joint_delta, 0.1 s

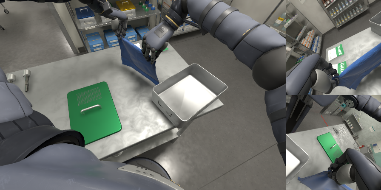R joints 92 -6 -85 48 -51 90 79, 504 142 191, 5 21 -98, -89 46 5, 0, tips 15 38 125, 22 50 126, 4 49 127, -13 47 121, -28 49 109. L joints -47 127 34 89 124 -35 -12, 609 333 193, 1 -1 -100, -89 46 -2, 0, tips 15 -33 124, 22 -46 124, 4 -45 124, -12 -47 122, -28 -49 109. Torso joints 740. Camera 116 26 539, 51 21 -83, 38 -93 0

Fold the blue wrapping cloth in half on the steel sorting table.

R501502500500498499498500t501516495i499492497m500494497r500500500l500500500 L493504506495501503495500t502490497i498505498m500502498l500500500
